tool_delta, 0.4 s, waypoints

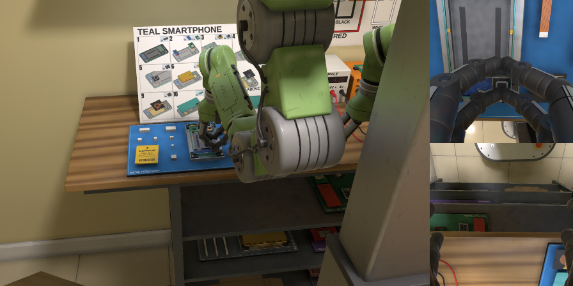R 346 553 792, 0 100 0, -98 0 -18, 126, tips 18 -74 147, 18 74 147, -18 74 147, -18 -74 147. L 8 641 952, -2 99 17, 99 0 14, 0, tips 18 5 147, 18 -6 147, -18 -6 146, -18 6 146. Camera 691, 1 56 83, 100 -2 0

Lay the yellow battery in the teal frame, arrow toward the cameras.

R500500500 L513345484499500505557t500531500i500469500m500469501r500531501
